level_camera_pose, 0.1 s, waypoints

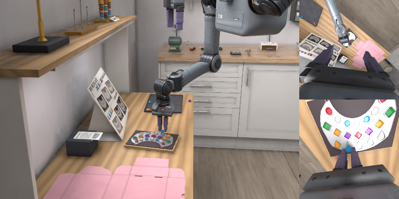R 57 658 1490, 0 100 0, -96 0 26, 17. L 105 170 1472, 0 100 0, 30 0 -95, 94. Base. Camera 709, 0 32 95, 100 1 0
R514665623500600500404500526017 L526542618500600500530500405094 B500500500

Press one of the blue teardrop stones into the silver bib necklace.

R514666623499600500403499526000 L526543618
